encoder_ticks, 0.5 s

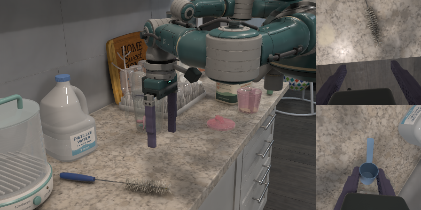R joints 94 3 -91 68 78 -79 -45, 451 23 228, 33 8 -94, 87 35 34, 29. L joints 75 83 -74 119 89 -92 36, 268 323 193, 0 0 -100, 0 -100 0, 80. Torso joints 710. Camera -91 930 520, 49 -80 -34, -86 -51 -3
3117,2079,1017,2822,2935,1149,1537,29,2905,2989,1206,3407,3062,1000,2463,80,710

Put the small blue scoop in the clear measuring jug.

3135,2154,991,2800,2844,1149,1316,23,2904,2989,1205,3407,3061,1001,2463,80,711
